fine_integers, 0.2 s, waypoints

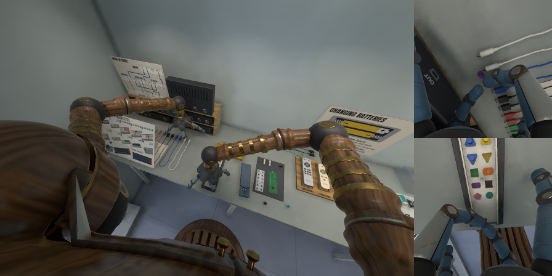R 398 120 45, -1 0 -100, -77 -63 0, 0, tips 0 -9 162, 122 0 174, 0 9 162, -122 0 174. L 674 416 40, -1 0 -100, -91 -42 1, 7, tips 0 13 163, 146 0 157, 0 -13 163, -144 0 159. Base. Head 20 52. Camera 108 29 837, 58 21 -79, 34 -94 0
39845,12038,4530,-28385,13452,131,0,0,-944,16193,12169,38,17408,-24,929,16197,-12173,9,17396,67412,41596,4048,26434,-16890,-94,665,0,1313,16282,14628,-2,15720,-35,-1312,16304,-14400,-1,15943,0,0,0,3492,9003

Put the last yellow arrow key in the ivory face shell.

39787,11963,5063,-28398,13464,139,58,0,-751,15970,12129,37,17428,-23,674,15937,-12133,8,17416,67409,41593,4031,26435,-16894,-98,657,0,1260,16298,14560,-2,15698,-35,-1274,16293,-14631,-1,15783,-4,2,-3,3474,9002
